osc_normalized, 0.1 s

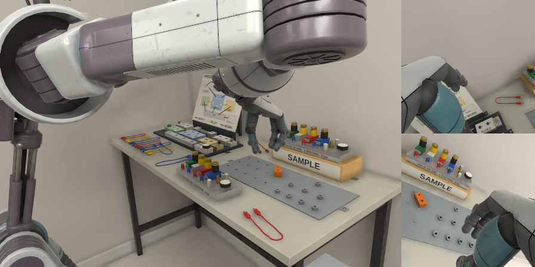R 552 -298 1059, -1 0 -100, 96 -29 -1, 43, tips 21 26 153, 34 89 154, 9 90 155. L 751 158 1326, 1 0 -100, -100 0 -1, 119, tips 22 14 152, 30 -130 154, 6 -130 154. Camera -126 -869 1372, 58 76 -29, 78 -62 -7

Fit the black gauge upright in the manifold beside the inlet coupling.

[0.000, -0.004, -0.002, 0.000, 0.000, -0.001, 0.28, 0.000, 0.000, 0.000, 0.000, 0.000, 0.000, 0.000, 0.000, 0.000, 0.001, -0.002, 0.000, 0.000, 0.000, -0.001, -1.00, 0.000, 0.000, 0.000, 0.000, 0.000, 0.000, 0.000, 0.000, 0.000]
